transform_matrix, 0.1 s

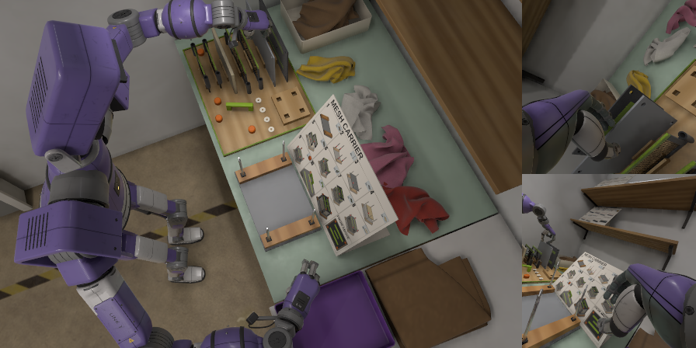R 516 -260 235, 14 53 -84, 60 63 50, 34, tips 15 23 124, 24 71 125, 6 71 125, -10 40 66. L 455 537 218, -6 29 -96, -97 -24 -1, 29, tips 15 -25 125, 23 -69 126, 6 -69 125, -10 -40 66. Base. Camera 454 -413 1414, -2 35 -94, 100 -8 -5
right matrix: -0.789 0.598 0.142 0.516 0.571 0.628 0.529 -0.260 0.228 0.498 -0.837 0.235; gripper: 0.034; thumb: 0.015 0.023 0.124; index: 0.024 0.071 0.125; middle: 0.006 0.071 0.125; ring: -0.010 0.040 0.066
left matrix: 0.234 -0.970 -0.060 0.455 -0.927 -0.242 0.285 0.537 -0.292 -0.011 -0.956 0.218; gripper: 0.029; thumb: 0.015 -0.025 0.125; index: 0.023 -0.069 0.126; middle: 0.006 -0.069 0.125; ring: -0.010 -0.040 0.066
base: 0.000 0.000 0.000

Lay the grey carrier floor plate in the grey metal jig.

right matrix: -0.789 0.598 0.142 0.516 0.571 0.627 0.529 -0.260 0.228 0.498 -0.836 0.235; thumb: 0.015 0.022 0.124
left matrix: 0.261 -0.961 -0.089 0.464 -0.906 -0.275 0.320 0.577 -0.332 -0.003 -0.943 0.222; gripper: 0.030
